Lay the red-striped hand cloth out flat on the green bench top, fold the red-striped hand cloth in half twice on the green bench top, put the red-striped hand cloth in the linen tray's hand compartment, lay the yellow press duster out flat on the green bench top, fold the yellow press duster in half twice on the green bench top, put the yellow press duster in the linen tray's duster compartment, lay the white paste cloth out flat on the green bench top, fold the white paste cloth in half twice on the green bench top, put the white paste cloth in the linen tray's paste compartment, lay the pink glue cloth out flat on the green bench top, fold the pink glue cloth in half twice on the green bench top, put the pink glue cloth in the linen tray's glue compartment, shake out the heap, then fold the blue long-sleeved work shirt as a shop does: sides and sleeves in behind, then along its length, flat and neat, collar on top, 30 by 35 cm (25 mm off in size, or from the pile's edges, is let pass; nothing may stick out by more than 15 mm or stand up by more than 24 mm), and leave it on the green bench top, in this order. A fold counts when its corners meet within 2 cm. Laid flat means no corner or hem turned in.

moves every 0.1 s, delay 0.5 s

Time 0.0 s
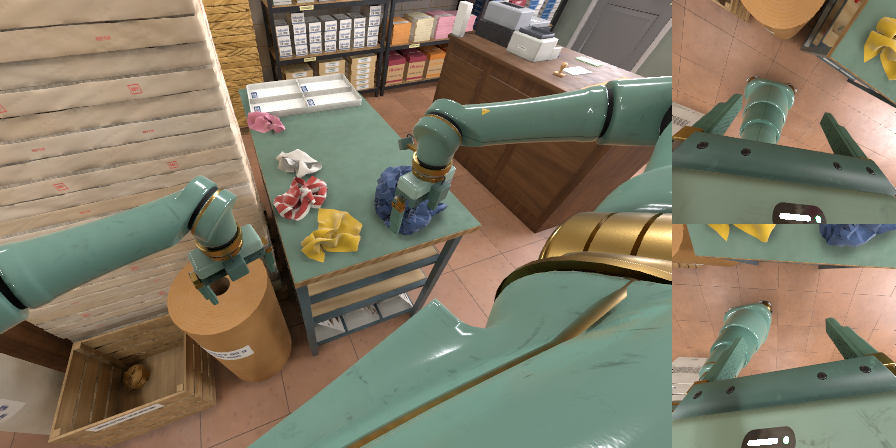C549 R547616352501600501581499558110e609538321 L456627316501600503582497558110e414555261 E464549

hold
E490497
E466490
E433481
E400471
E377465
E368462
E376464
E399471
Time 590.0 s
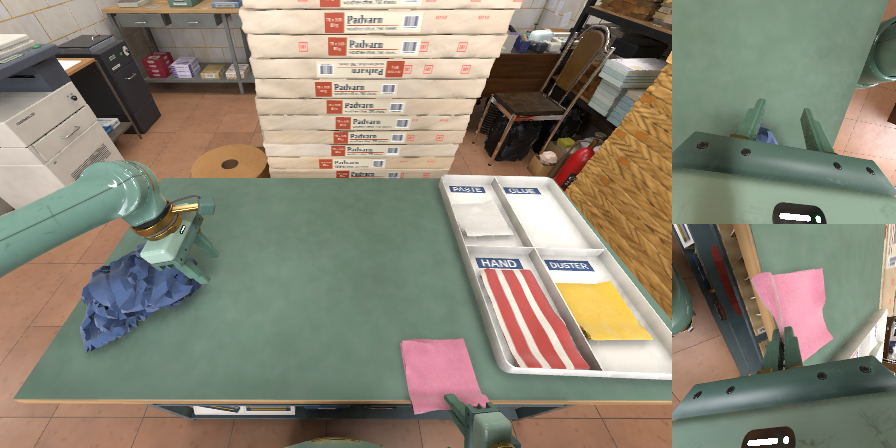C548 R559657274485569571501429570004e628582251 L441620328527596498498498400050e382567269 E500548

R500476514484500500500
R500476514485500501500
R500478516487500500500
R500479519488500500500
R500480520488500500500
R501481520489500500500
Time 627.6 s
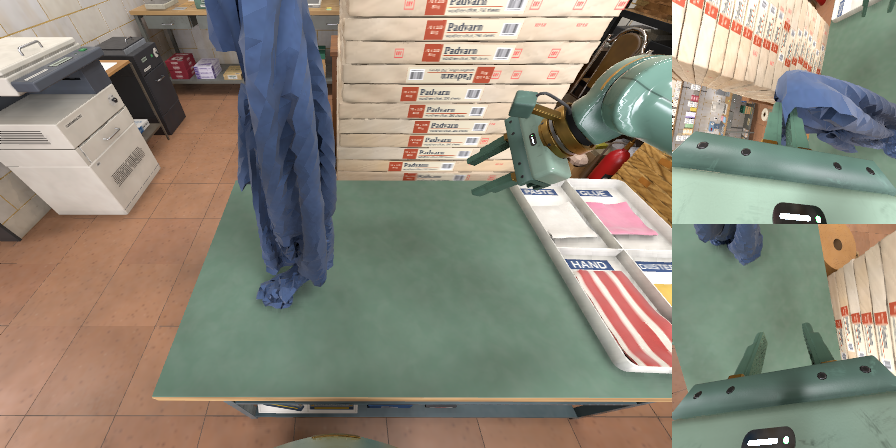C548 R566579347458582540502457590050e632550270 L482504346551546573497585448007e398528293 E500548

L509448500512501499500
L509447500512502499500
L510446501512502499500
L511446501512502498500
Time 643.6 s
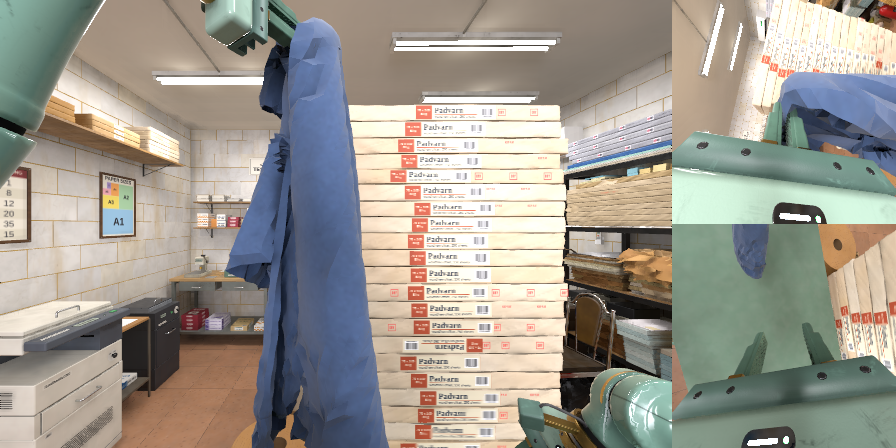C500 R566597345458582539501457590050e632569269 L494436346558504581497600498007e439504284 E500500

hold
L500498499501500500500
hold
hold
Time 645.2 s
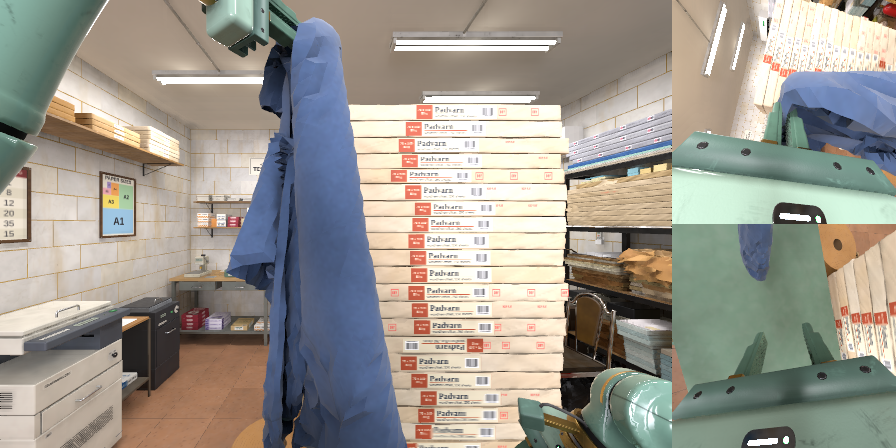C500 R566597345458582539501457590050e632569269 L494436346558502581498600499007e438504285 E500500

hold
hold
hold
hold
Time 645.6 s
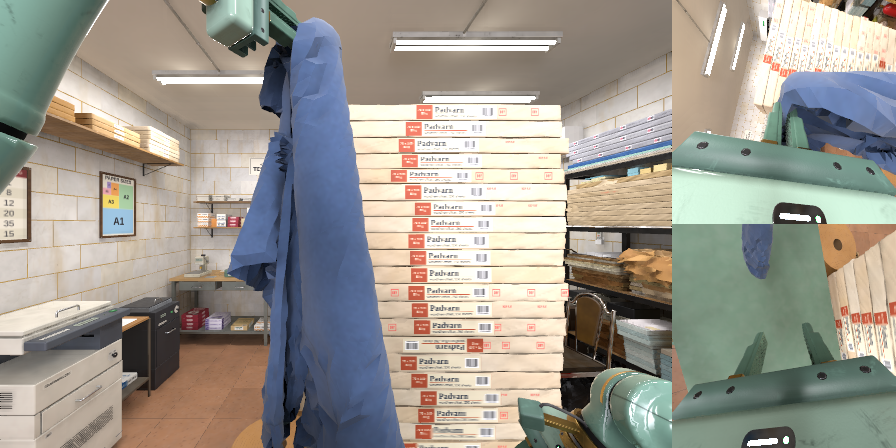C500 R566597345458582539501457590050e632569269 L494436346558502581498600499007e438504285 E500500

hold
hold
hold
hold
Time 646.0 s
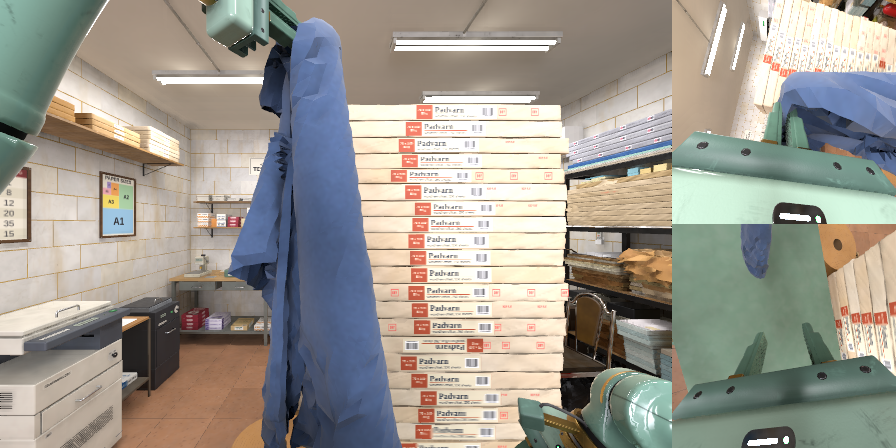C500 R566597345458582539501457590050e632569269 L494436346558502581498600499007e438504285 E500500

hold
hold
hold
hold
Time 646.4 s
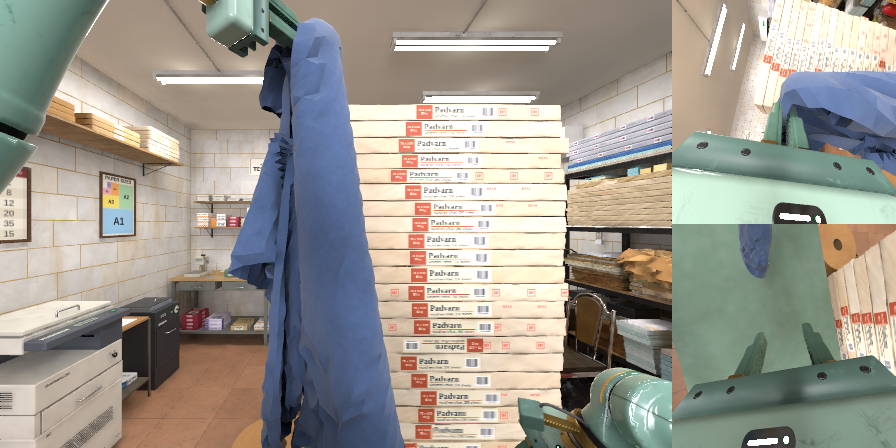C500 R566597345458582539501457590050e632569269 L494436346558502581498600499007e438504285 E500500

hold
hold
hold
hold
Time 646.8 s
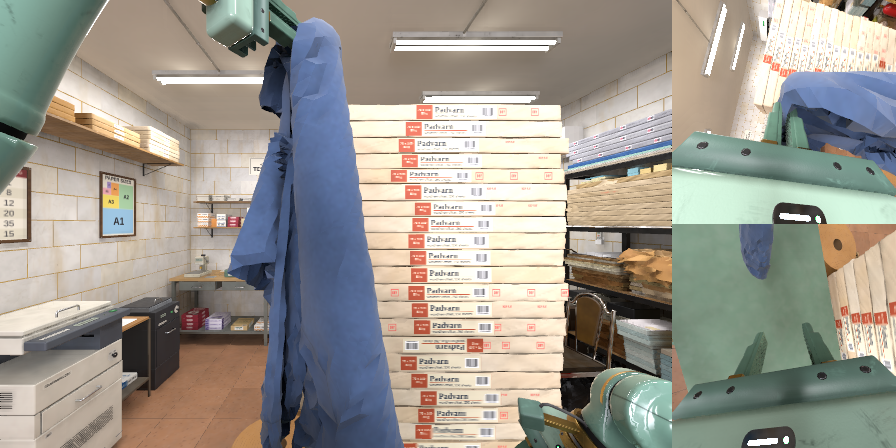C500 R566597345458582539501457590050e632569269 L494436346558502581498600499007e438504285 E500500

hold
hold
hold
hold
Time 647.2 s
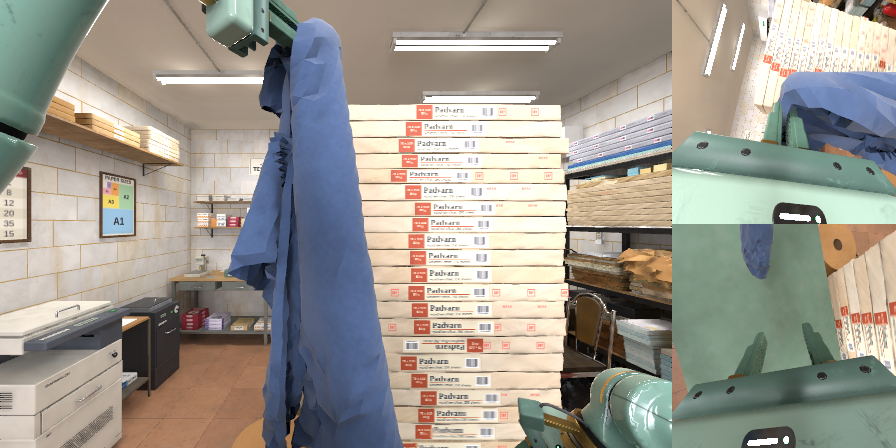C500 R566597345458582539501457590050e632569269 L494436346558502581498600499007e438504285 E500500

hold
E500508
E500531
E500559
E500579
E500578
E500555
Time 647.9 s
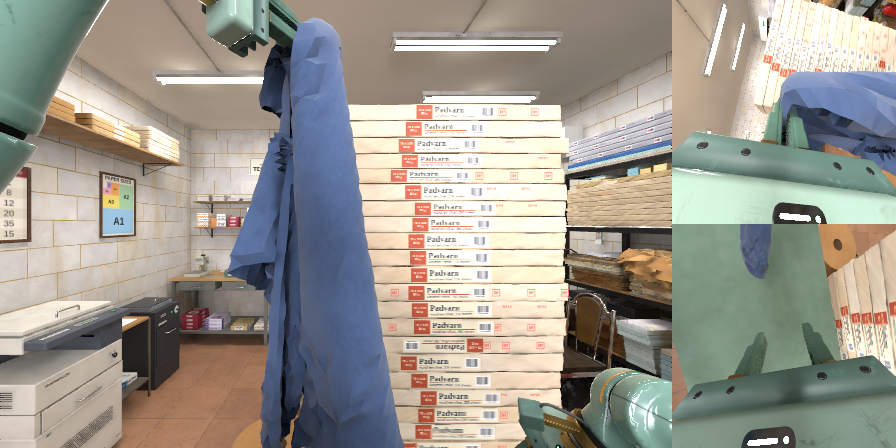C500 R566597345458582539501457590050e632569269 L494436346558502581498600499007e438504285 E500500

hold
hold
hold
hold
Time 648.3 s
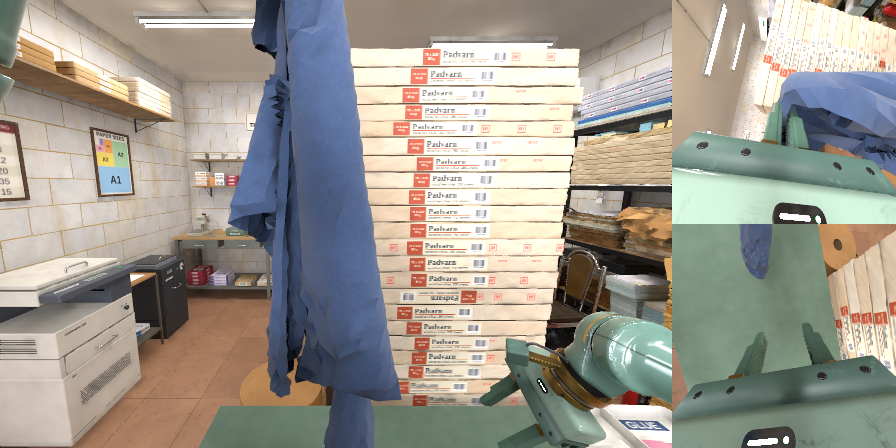C514 R566592344458582539501457590050e632564268 L494431345558502581498600499007e438499284 E500514

hold
hold
R490517501499497507511
R480534503498494514522
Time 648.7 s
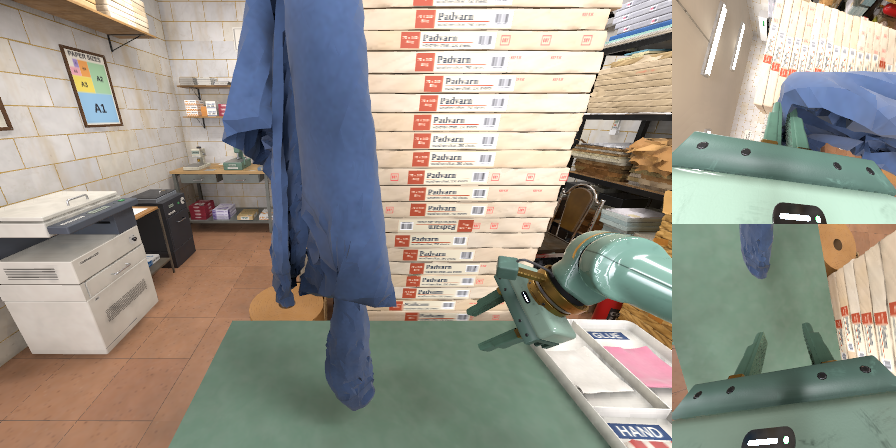C522 R566589344458582539501457590050e632560268 L494428345558502581498600499007e438496284 E500522

R476542503498493516500
R477540504498493516511
R476540504498493517500
R476540504498494517511
R476540503498494516500
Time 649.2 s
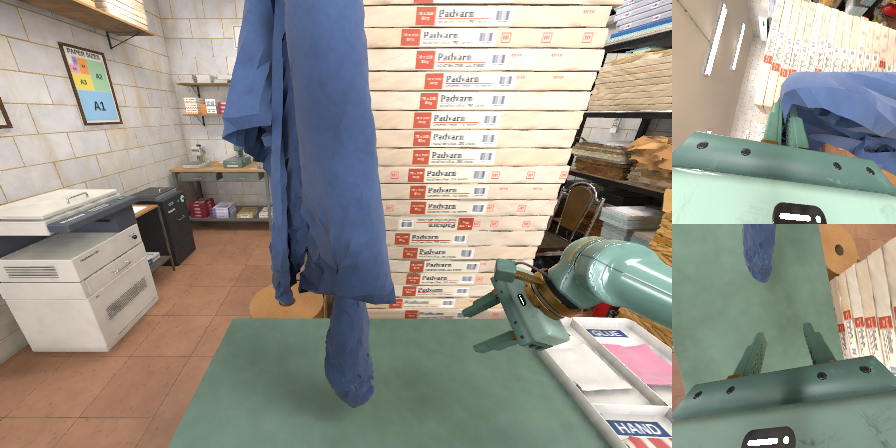C522 R563593345451579537501458591068e632562268 L494428345558502581498600499007e438496284 E500522

R477541503498494516511
R478540502498494516500
R480536501498494515500
R487522500499496510500
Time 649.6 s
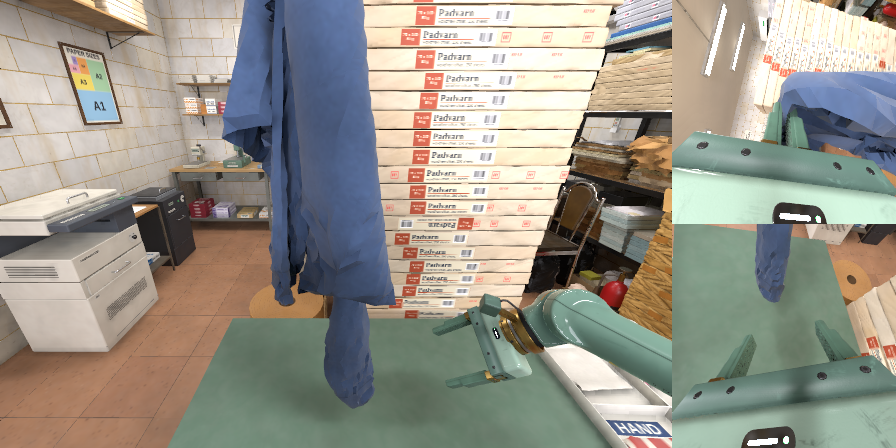C522 R552613347428564527502463593094e625578269 L494428345558503581498600499007e438496284 E500522

hold
L500499498
hold
hold
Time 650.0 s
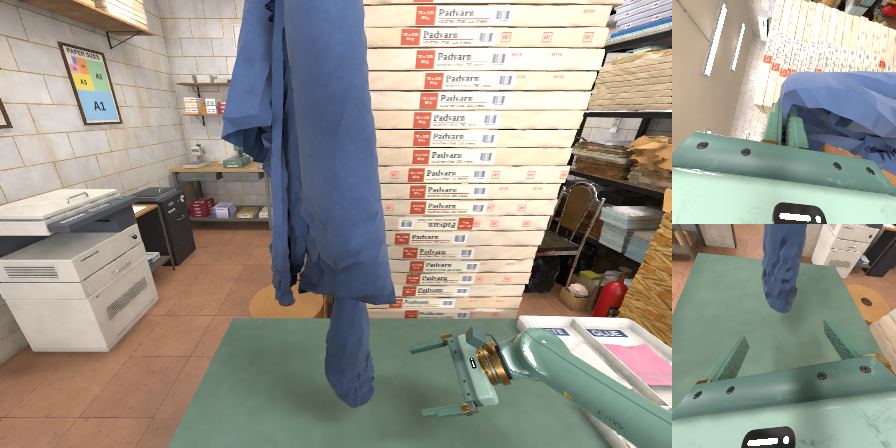C522 R544628348414548519501466594105e617589271 L494428345558503581498600499007e438496284 E500522

hold
hold
hold
hold
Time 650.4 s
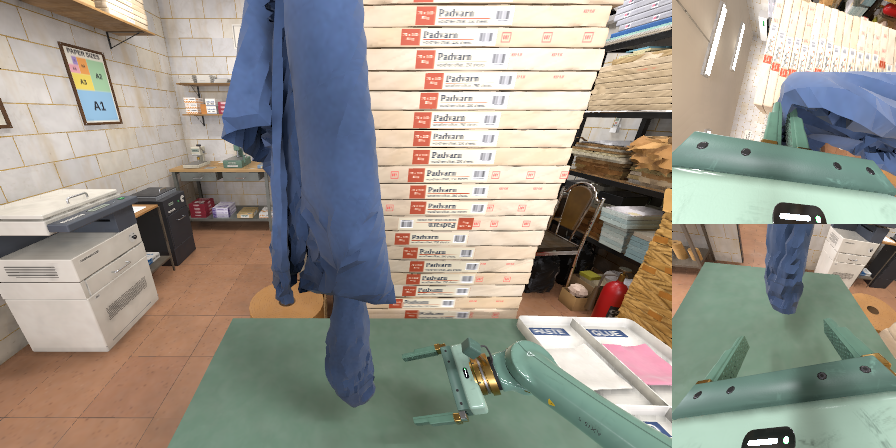C522 R542631348411543516501466594105e611595272 L494428345558502581498600499007e438496284 E500522

hold
hold
hold
hold
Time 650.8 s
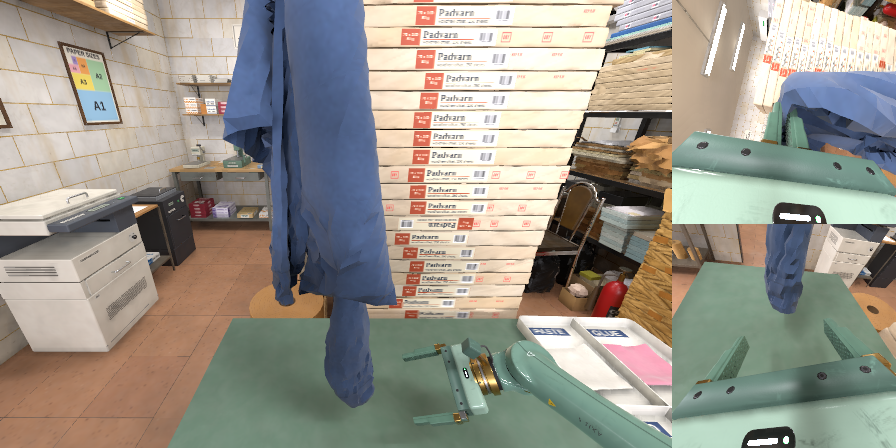C522 R542631348411543516501466594105e612595272 L494428345558502581498600499007e438496284 E500522

hold
hold
hold
hold
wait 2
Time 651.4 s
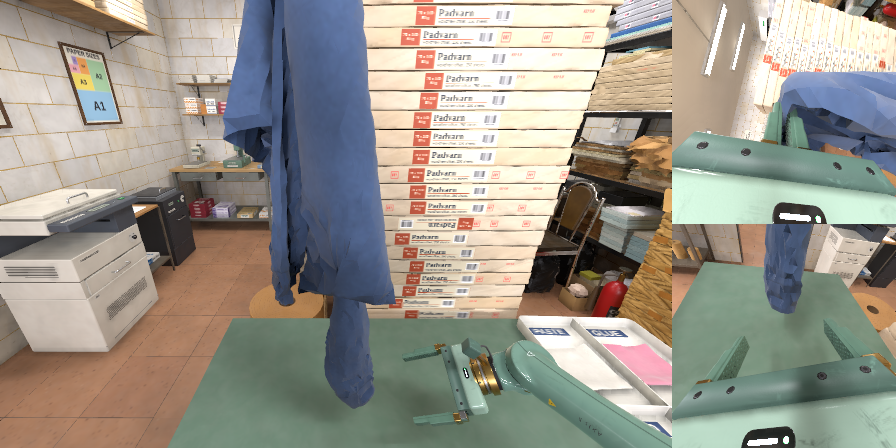C522 R542631348411543516501466594105e612595272 L494428345558502581498600499007e438496284 E500522

R498500500500500500503
R488503501e496500504
R477505502500500500494
R471506503
R470507502
R470507502
R470507503
R471507504
